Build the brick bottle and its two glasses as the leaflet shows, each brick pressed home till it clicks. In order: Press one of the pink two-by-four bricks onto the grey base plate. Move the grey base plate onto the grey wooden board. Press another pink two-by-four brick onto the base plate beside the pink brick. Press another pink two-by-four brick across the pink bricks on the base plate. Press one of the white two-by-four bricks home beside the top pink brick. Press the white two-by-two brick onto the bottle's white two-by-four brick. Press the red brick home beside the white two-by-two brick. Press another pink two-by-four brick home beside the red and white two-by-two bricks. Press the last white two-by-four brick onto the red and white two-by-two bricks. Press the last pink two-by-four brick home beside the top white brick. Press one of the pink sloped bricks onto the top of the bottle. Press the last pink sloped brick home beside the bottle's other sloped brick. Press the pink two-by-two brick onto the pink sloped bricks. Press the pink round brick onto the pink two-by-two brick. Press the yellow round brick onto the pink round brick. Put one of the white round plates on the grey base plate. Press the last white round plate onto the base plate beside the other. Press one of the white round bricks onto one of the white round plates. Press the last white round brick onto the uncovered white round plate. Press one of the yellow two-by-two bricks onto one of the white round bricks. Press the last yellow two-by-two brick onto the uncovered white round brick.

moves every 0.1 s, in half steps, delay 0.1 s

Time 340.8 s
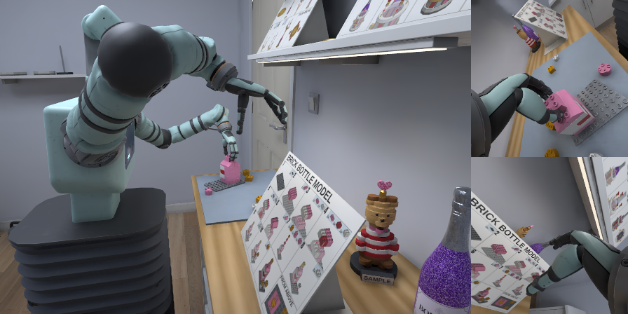C517 R511532414521595476597476493081t513490603i518589604m503589605e464499353 L490595564498600497442501581027t513481604i517441605m504442605e412578583

L497500499
Lt500490498i500506499m500504499
L498500501
Lt501489498
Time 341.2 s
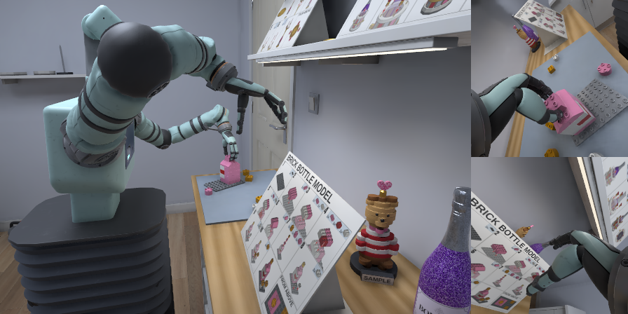C517 R510532414521595476597476492081t513490603i518589604m503589605e464499353 L490595564498600497442501581027t513481604i518441605m504441605e412578583

L497500499t501490498
hold
hold
hold
hold
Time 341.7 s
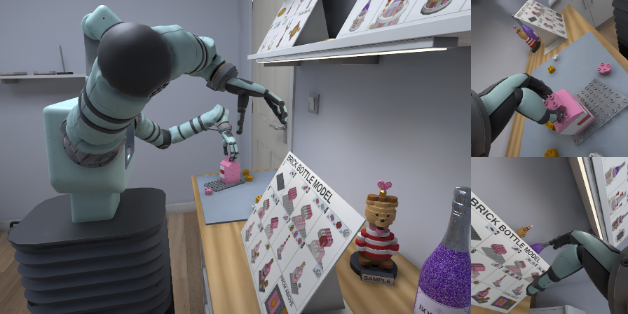C517 R510532414521595476597476492081t513490603i518589604m503589605e464499353 L490595564498600497442501581028t513482605i518441605m504441605e412578583

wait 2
Lt500491499i500505499
Lt500494499i500504499m500503500
Lt500498500i500501500m500501500
L500496500t500501500i500499500m500499500
L498488501t500501500i500499500m500498500
L498482501t500502500i500498500m500498500
L497478499502500499500t500502500i500497500m500498500
L495478498503500497500t500505500i500494500m500495500
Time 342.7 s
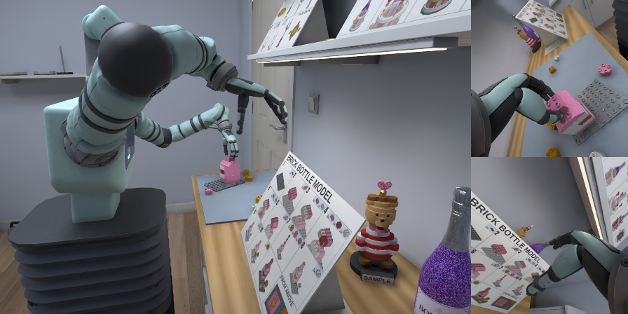C517 R511532414521595476597476493081t513490603i518589604m503589605e464499353 L490593564498600498442500581033t513484605i518438605m504439605e412576584

L495482498503500497500m500495500
L497486497503500497500
Lm500498500
L499494498
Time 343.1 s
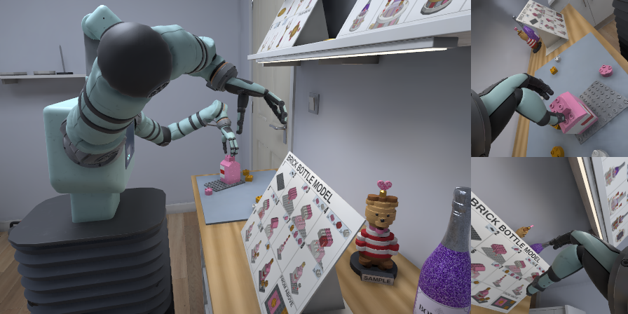C517 R510532414521595476597476492081t513490603i518589604m503589605e464499353 L490590564500600500442500581041t513488605i518433605m504434605e412575585

hold
hold
Lt500496500i500503500m500504500
Lt500494500i500505500m500505500
L497498499i500505500m500505500
